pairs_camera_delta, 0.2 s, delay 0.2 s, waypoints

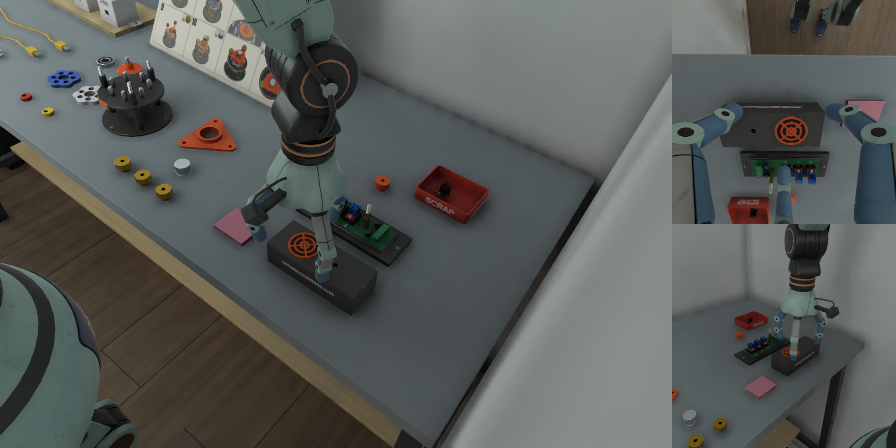R -41 19 652, -7 69 73, -39 -69 61, 104, tips 0 -60 147, 52 30 147, -52 30 147. Base. Camera 565, 7 -68 -73

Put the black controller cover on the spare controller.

position x=-1 y=+10 z=+11 rotation rx=-0.1 ry=+0.0 rz=+0.0 grip=+1 thumb thumb_x=+0 thumb_y=+0 thumb_z=+0 index index_x=+0 index_y=+1 index_z=+1 middle middle_x=+0 middle_y=+0 middle_z=+0 | base forward=+0 left=+0 turn_left=+0.0
